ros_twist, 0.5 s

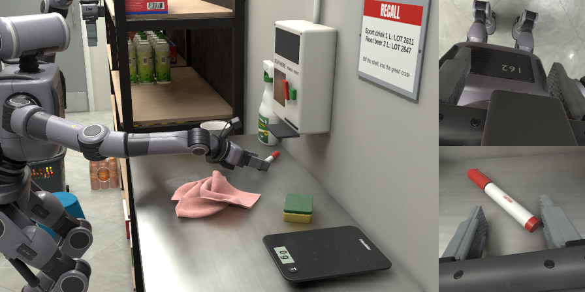R 738 -482 19, 88 19 -43, 21 -98 1, 64. L 279 -23 325, 0 0 -100, 0 -100 0, 94. Camera 347 -1802 562, 19 92 -34, 98 -21 -1

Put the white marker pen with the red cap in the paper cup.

right_twist: {linear: {x: 0.002, y: 0.002, z: 0.002}, angular: {x: 0.00, y: 0.00, z: -0.02}}
right_gripper: {position: 0.046}
left_twist: {linear: {x: 0.000, y: 0.000, z: 0.000}, angular: {x: 0.00, y: 0.00, z: 0.00}}
left_gripper: {position: 0.094}
